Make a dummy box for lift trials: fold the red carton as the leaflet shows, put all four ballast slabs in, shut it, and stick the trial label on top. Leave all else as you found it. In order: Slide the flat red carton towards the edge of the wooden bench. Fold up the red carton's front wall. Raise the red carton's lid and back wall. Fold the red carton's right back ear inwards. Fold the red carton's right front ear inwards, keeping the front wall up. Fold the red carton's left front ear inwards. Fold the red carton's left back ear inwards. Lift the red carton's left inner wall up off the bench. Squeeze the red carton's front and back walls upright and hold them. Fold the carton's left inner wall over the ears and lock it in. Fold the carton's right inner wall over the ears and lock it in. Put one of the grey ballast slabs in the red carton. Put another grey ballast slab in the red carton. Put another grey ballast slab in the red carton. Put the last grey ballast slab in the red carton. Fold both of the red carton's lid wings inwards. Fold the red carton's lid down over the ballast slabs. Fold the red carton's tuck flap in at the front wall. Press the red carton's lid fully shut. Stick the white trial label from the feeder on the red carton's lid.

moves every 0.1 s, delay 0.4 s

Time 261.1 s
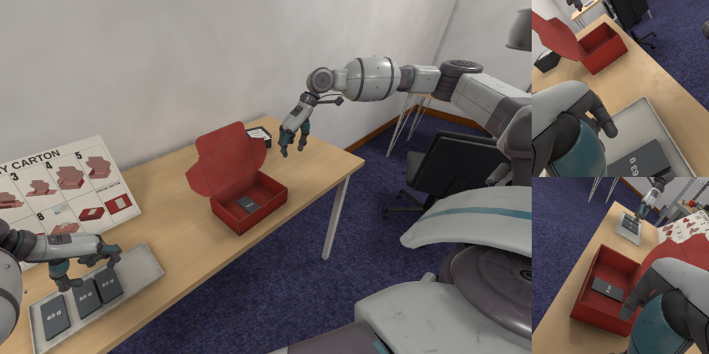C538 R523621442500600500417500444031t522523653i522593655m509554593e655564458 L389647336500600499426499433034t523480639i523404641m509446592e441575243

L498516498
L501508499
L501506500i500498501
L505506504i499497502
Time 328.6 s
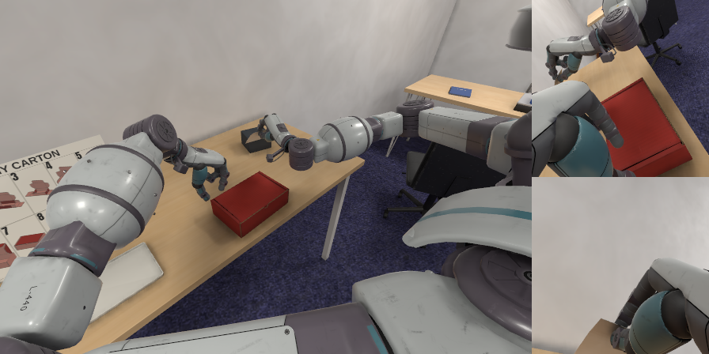C538 R493618468454557568486420558000t522553652i525569654m509556579e632595454 L460621388501600500433501426019t522470653i523415655m509446593e438576259

R498500444500494500500e480510494 L500501507
R498500444500494500500e478510492 L500500507500501500500
R498501443500494499500e475511491 L501501507500501500500
R499500444500495500500e473510490 L501500507
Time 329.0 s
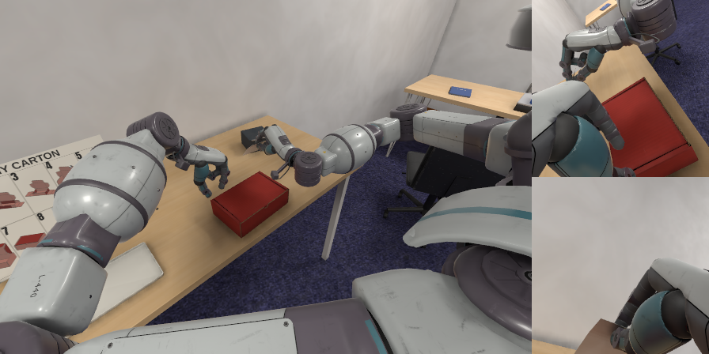C538 R493618448450557565482420557000t522553652i525569654m509556579e626598453 L460621390501600500432500427014t522467653i523418654m508446593e438576263

R499501448500495500500e473510489 L501501507500501500500
R499500466
hold
R499500500 L500500500m500500499
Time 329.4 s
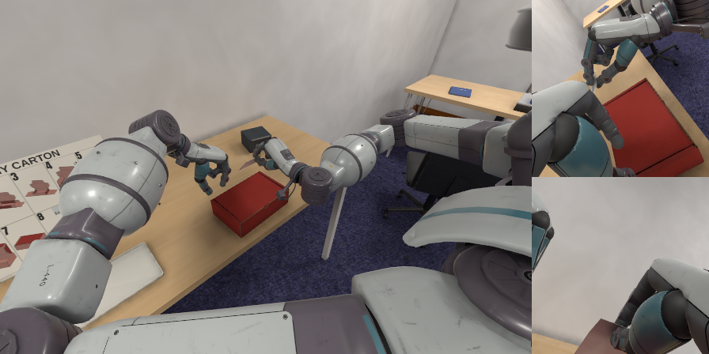C538 R492618422444557560477420555000t522553652i525569654m509556579e618603450 L460622394501600500430501428015t522467653i523417654m508446593e437577266

hold
hold
hold
L500500500
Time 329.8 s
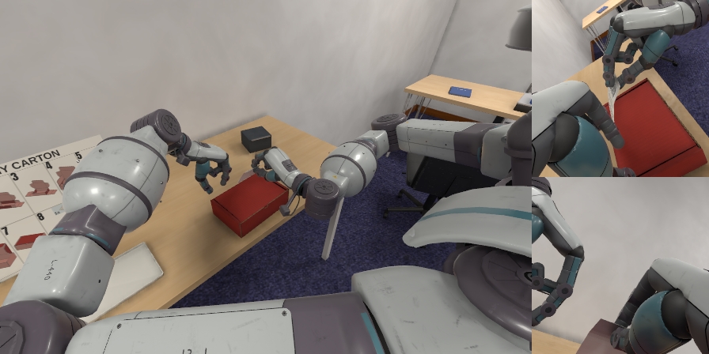C538 R491618410442557558475420554000t522553652i525569654m509556579e610606447 L460622395501600500430500429015t522467653i523417654m508446593e437577268

hold
hold
R500510501 L502502504
R499519502 L504505507
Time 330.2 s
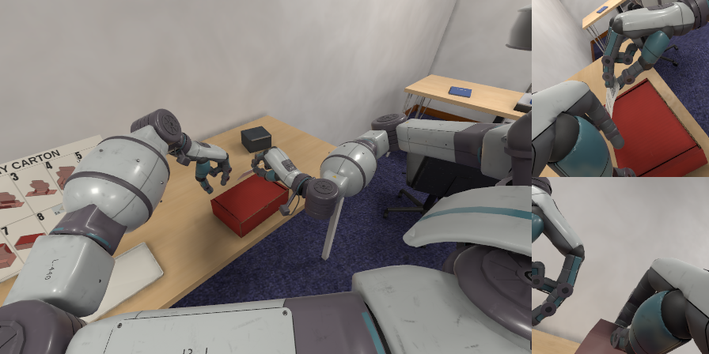C538 R491618411442557558475420554000t522553652i525569654m509556579e610606447 L461622395501600500430500429016t522467653i523417654m509446593e437577268

R499523502e502509497 L505507509500501500500
R500518501e501506498 L504507509
R502515498e501506498 L504506508
R504514496e502507497 L504506507
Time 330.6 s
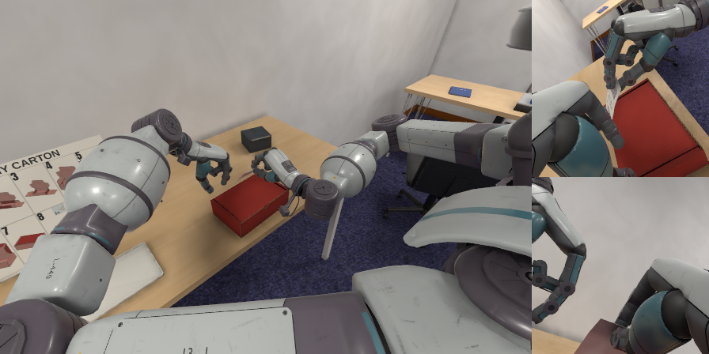C538 R491620411442557558475420554000t522553652i525569654m509556579e611606447 L461622396501600500430501429016t522467653i523417654m509446593e437577269

R505512495 L504505508
R505512495 L504506508
R505512495 L504507509
R505511495 L504506508
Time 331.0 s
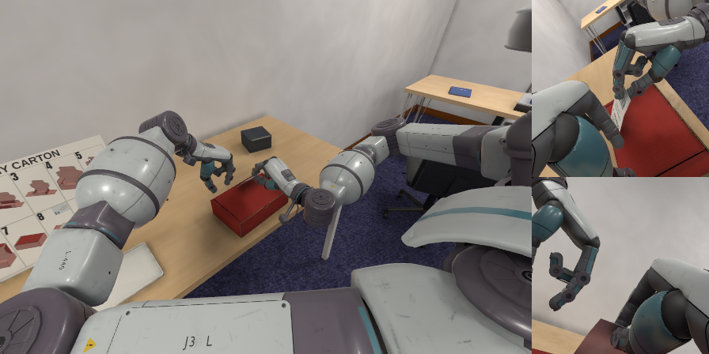C538 R491628411442557558475420554000t522553652i525569654m509556579e612610446 L463625399501600500429500429016t522467653i523417654m509446593e437578272

R505510495 L504506508
R505511496 L505505508
R505511496 L505506508
R504511496 L504505508e500499508
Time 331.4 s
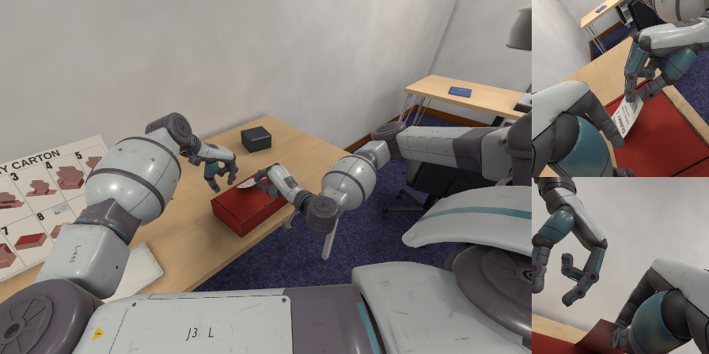C538 R493632409442557558475420554000t522553652i525569654m509556579e613613445 L465628403501600500429500429016t522467653i523417654m509446593e438580275

R502507497e503509496 L502504505
hold
Rt502507498i502489496
hold
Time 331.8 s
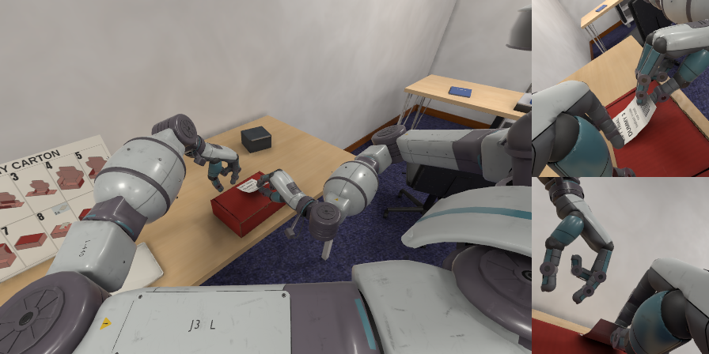C538 R495636407442557558475420554000t522553652i525569654m509556579e614616444 L466630406501600500429501429016t522467653i523417654m509446593e438581279

L502500502
L512501511
L524502521
L531503526
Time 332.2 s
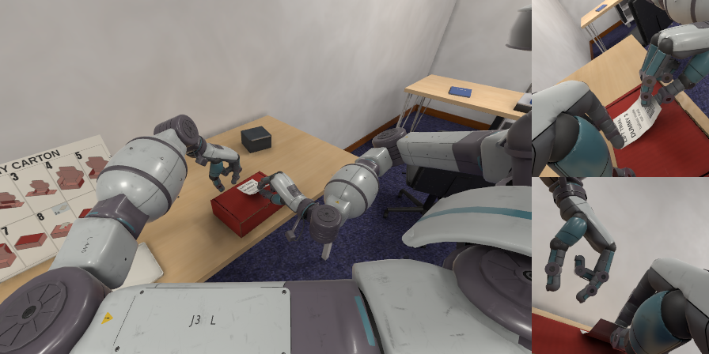C538 R495638406442557558475420554000t522553652i525569654m509556579e615618443 L467631407501600500429500429016t522467653i523417654m509446593e438581280

L530503526e503501528
L524506520e503502523
L516509514e502502514
L508516506
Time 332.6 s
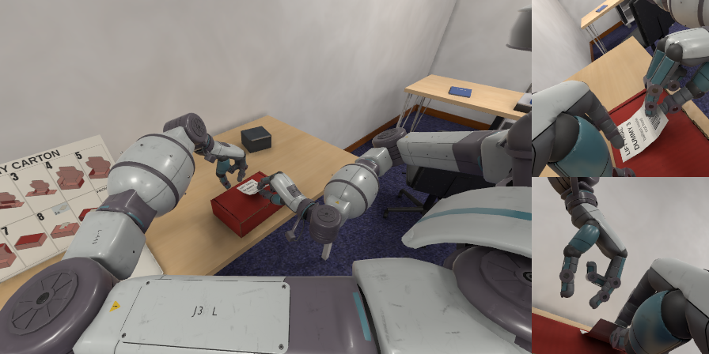C538 R495638406442557558475420554000t522553652i525569654m509556579e615618443 L473631412501600500429501429016t522467653i523417654m509446593e438581284

L502517502
R500500500 L500518500
L500517500
L500514500
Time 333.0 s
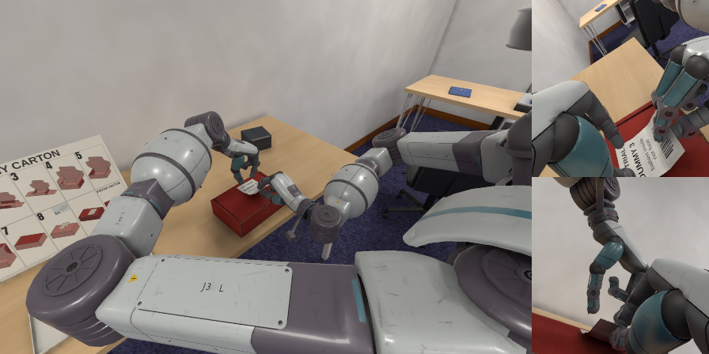C538 R496638406442557558475420554000t522553652i525569654m509556579e615618443 L482634420501600499429500429016t522467653i523417654m509446593e440583293

L500511500
L500508500t500499500
L500511500t500494499i500504499m500500499
L500512500t501489498i501509498m500501496
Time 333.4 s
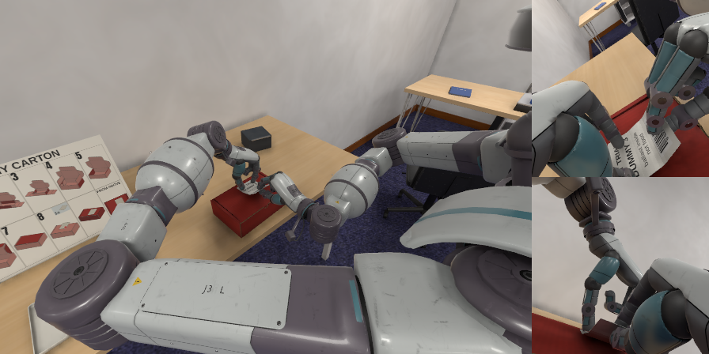C538 R495638406442557558475420554000t522553652i525569654m509556579e615618443 L482641420501600500429500429016t522467653i523417654m509446593e440586294

Lt501485497i502513497
Li501510498m500500496
Lt499503501i498492502m500500503
Rt501506498i501492497 Lm500500503
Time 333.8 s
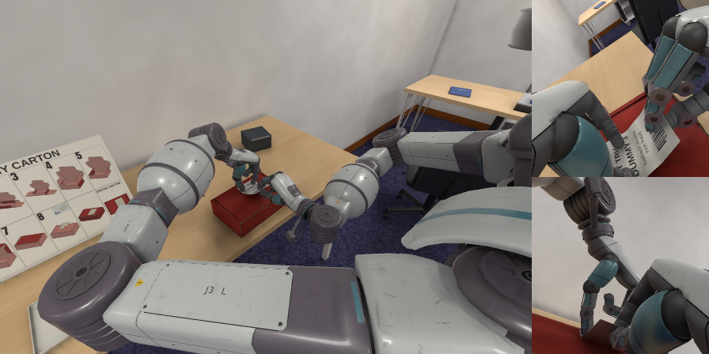C538 R496638406442557558475420554000t522553652i525569654m509556579e615618443 L482642420500600500429500429015t522467653i523418654m509446592e441587294

Rt500502499i500497499 Lt498507502m500500503
Rt499500500i500501500 Lt499507502i499491502m500499502
Rt500499500 Li499492502
Ri500501500 Lt499507502i499492502
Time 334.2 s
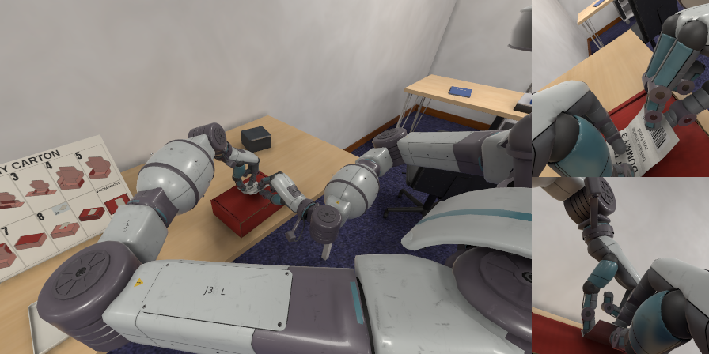C538 R496638406442557558475420554000t523553652i525569654m509556579e615618443 L482642419500600499429499429006t522462652i524425653m509446590e440587294

Rt500499500i500501500 Li498492502
Rt500497500i500503500 Lt498508501i498492501
Rt499489500i499508500m500499503 Lt498508501i498492501
Rt499484500i499509501m500498505
